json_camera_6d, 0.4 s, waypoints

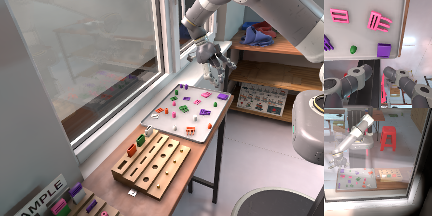R 251 -123 960, 43 87 25, 60 -48 64, 20, tips 0 -23 176, 30 123 159, 0 20 178, -30 123 159. Camera 552, -8 -82 -56
{"arm": {"position": [0.251, -0.123, 0.960], "rotation": [-0.674, 0.129, 0.727, 0.599, -0.481, 0.641], "gripper": 0.020, "thumb": [0.000, -0.023, 0.176], "index": [0.030, 0.123, 0.159], "middle": [0.000, 0.020, 0.178], "ring": [-0.030, 0.123, 0.159]}}

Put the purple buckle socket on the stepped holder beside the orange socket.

{"arm": {"position": [0.265, -0.102, 0.988], "rotation": [-0.654, 0.162, 0.739, 0.598, -0.488, 0.636], "gripper": 0.020, "thumb": [0.000, -0.022, 0.176], "index": [0.030, 0.124, 0.158], "middle": [0.000, 0.020, 0.178], "ring": [-0.030, 0.126, 0.157]}}
